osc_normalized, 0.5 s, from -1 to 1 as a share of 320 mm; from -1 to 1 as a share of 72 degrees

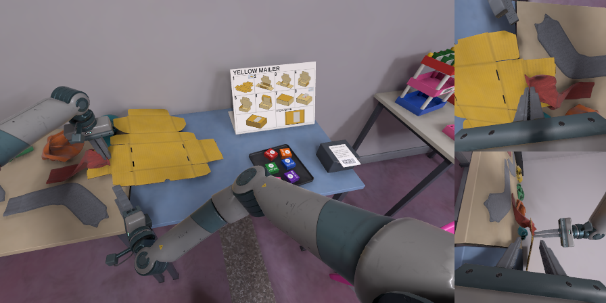R 594 253 883, 90 44 -1, 11 -21 97, 50. L 769 309 905, 12 3 -99, -18 98 1, 3. Base. Camera 135 -14 1513, 67 -15 -73, -21 -98 0

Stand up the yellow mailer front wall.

[0.172, 0.069, 0.006, -0.006, -0.005, -0.001, 0.22, 0.000, 0.000, 0.000, 0.000, 0.000, 0.000, 0.98, 0.000, 0.000, 0.000]
